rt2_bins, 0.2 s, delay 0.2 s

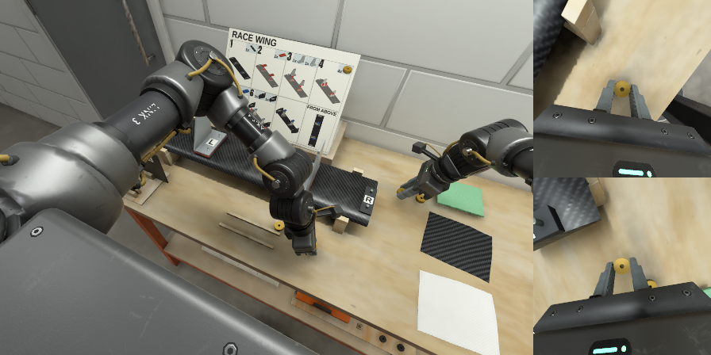R 688 -145 57, 5 34 -94, 99 -14 0, 27. L 418 44 33, 13 -31 -94, -93 -37 0, 27. Base. Head 26 52. Camera 118 33 680, 55 27 -79, 44 -90 0

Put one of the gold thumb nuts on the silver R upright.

0 128 128 128 128 128 128 255 128 128 129 128 128 128 255 128 128 128 128 128
